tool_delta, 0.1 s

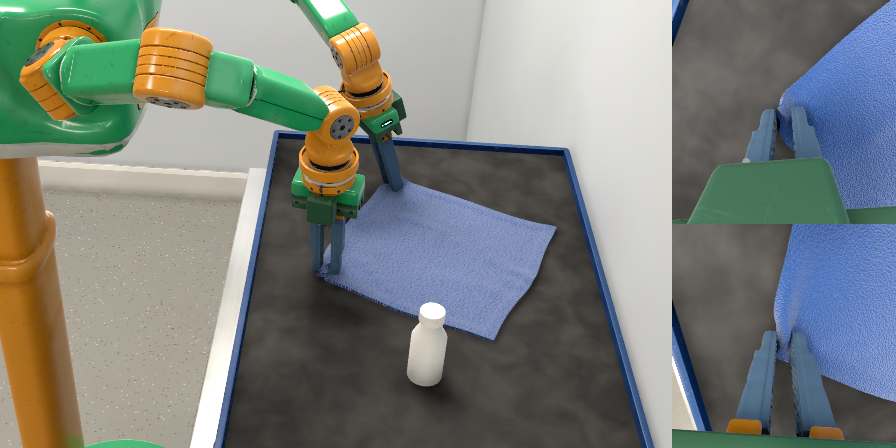R 23 772 989, 2 99 10, 97 0 -25, 12. L 116 771 1191, 29 95 13, 44 -1 -90, 13. Camera 787, 3 58 81, 100 -5 0

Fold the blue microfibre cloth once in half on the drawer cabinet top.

R499504503500500500496 L500504503500500500495
